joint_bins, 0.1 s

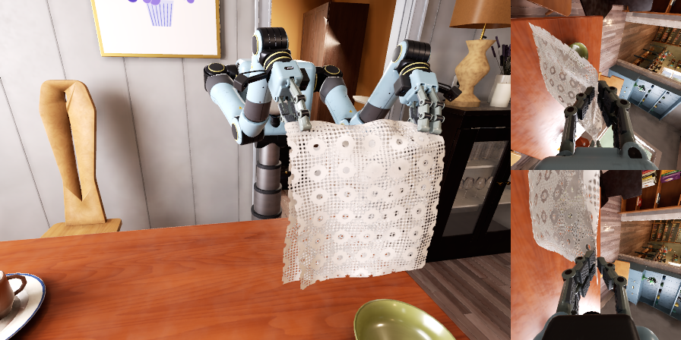R joints 64 -15 83 -6 -96 -88, 715 -98 406, 73 15 -66, 67 2 75, 3. L joints 62 -3 87 11 -97 -88, 715 168 393, 73 -25 -64, 66 0 75, 5. Torso joints 407. Camera 1191 -276 527, -91 16 -38, 17 99 2

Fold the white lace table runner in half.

128 135 130 134 126 127 5 128 121 127 122 129 129 11 128
